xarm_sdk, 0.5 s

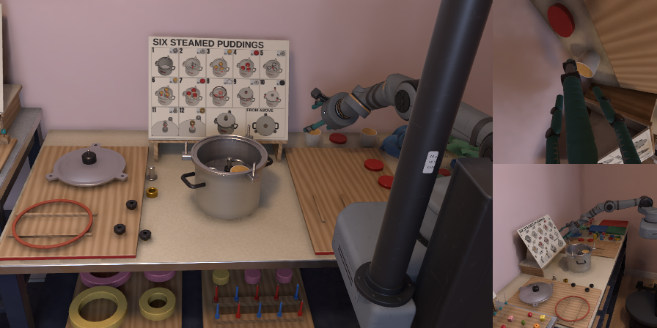R 854 41 93, 77 16 -62, -60 -13 -79, 80. Base. Camera -600 474 864, 83 -12 -54, -10 -99 7
arm.set_servo_cartesian([854.2, 40.9, 93.1, -128.0, -0.3, -78.3])
arm.set_gripper_position(530)
base.move(0.0, 0.0, 0.0)

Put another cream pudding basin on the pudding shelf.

arm.set_servo_cartesian([877.2, 48.6, 65.0, -128.0, -0.3, -78.3])
arm.set_gripper_position(491)
base.move(-0.1, 0.1, 0.0)
